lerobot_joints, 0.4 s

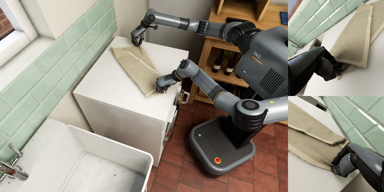R joints -8 63 30 76 76 -66 -28, 435 -712 18, 5 0 -100, 100 -5 5, 0, tips 17 33 123, 24 50 125, 6 49 124, -13 40 59. L joints 88 6 -91 89 42 -67 91, 474 -266 18, 4 -2 -100, -90 42 -5, 0, tips 16 -33 124, 24 -49 124, 6 -49 124, -14 -42 56. Torso joints 598. Camera 832 294 825, -24 -56 -80, -91 42 -2
{"right_j1.pos": -8.1, "right_j2.pos": 62.8, "right_j3.pos": 29.8, "right_j4.pos": 75.7, "right_j5.pos": 76.4, "right_j6.pos": -66.3, "right_j7.pos": -28.1, "right_grip.pos": 0, "right_thumb_x.pos": 16.5, "right_thumb_y.pos": 32.7, "right_thumb_z.pos": 123.3, "right_index_x.pos": 23.7, "right_index_y.pos": 49.5, "right_index_z.pos": 124.6, "right_middle_x.pos": 5.6, "right_middle_y.pos": 49.2, "right_middle_z.pos": 123.8, "right_ring_x.pos": -13.3, "right_ring_y.pos": 40.4, "right_ring_z.pos": 59.1, "left_j1.pos": 87.5, "left_j2.pos": 6.4, "left_j3.pos": -91.4, "left_j4.pos": 89.5, "left_j5.pos": 42.3, "left_j6.pos": -67.1, "left_j7.pos": 91.1, "left_grip.pos": 0, "left_thumb_x.pos": 15.7, "left_thumb_y.pos": -32.9, "left_thumb_z.pos": 123.6, "left_index_x.pos": 23.6, "left_index_y.pos": -49.0, "left_index_z.pos": 124.4, "left_middle_x.pos": 5.6, "left_middle_y.pos": -48.9, "left_middle_z.pos": 123.6, "left_ring_x.pos": -13.5, "left_ring_y.pos": -42.5, "left_ring_z.pos": 56.4, "t1.pos": 598.5}

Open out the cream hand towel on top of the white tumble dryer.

{"right_j1.pos": -10.8, "right_j2.pos": 62.7, "right_j3.pos": 35.2, "right_j4.pos": 80.0, "right_j5.pos": 77.2, "right_j6.pos": -66.6, "right_j7.pos": -25.9, "right_grip.pos": 0, "right_thumb_x.pos": 20.5, "right_thumb_y.pos": 63.4, "right_thumb_z.pos": 110.4, "right_index_x.pos": 22.7, "right_index_y.pos": 32.5, "right_index_z.pos": 116.6, "right_middle_x.pos": 5.6, "right_middle_y.pos": 35.8, "right_middle_z.pos": 115.9, "right_ring_x.pos": -13.3, "right_ring_y.pos": 41.9, "right_ring_z.pos": 57.1, "left_j1.pos": 90.7, "left_j2.pos": 9.3, "left_j3.pos": -90.1, "left_j4.pos": 95.0, "left_j5.pos": 40.5, "left_j6.pos": -69.7, "left_j7.pos": 94.1, "left_grip.pos": 0, "left_thumb_x.pos": 20.9, "left_thumb_y.pos": -64.5, "left_thumb_z.pos": 110.3, "left_index_x.pos": 22.6, "left_index_y.pos": -32.4, "left_index_z.pos": 116.2, "left_middle_x.pos": 5.6, "left_middle_y.pos": -36.4, "left_middle_z.pos": 116.2, "left_ring_x.pos": -13.4, "left_ring_y.pos": -42.5, "left_ring_z.pos": 56.3, "t1.pos": 597.0}
